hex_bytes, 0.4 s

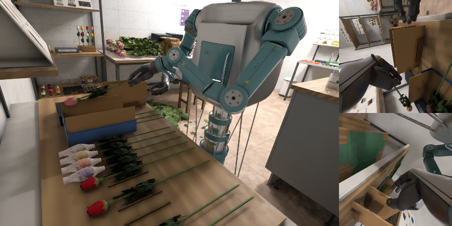R -71 330 940, -81 26 -52, 55 4 -84, 29, tips 15 24 124, 21 68 125, 4 69 125. L -145 245 779, -70 57 -42, 51 0 -86, 0, tips 14 -45 123, 22 -51 125, 4 -48 125. Base. Camera 1219, 3 43 90, 100 -7 0

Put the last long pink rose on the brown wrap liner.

800800800800800800B2B800800800800800800800800800AB880DA1E7FB855800FFF8008008008008008008048117FB800800800
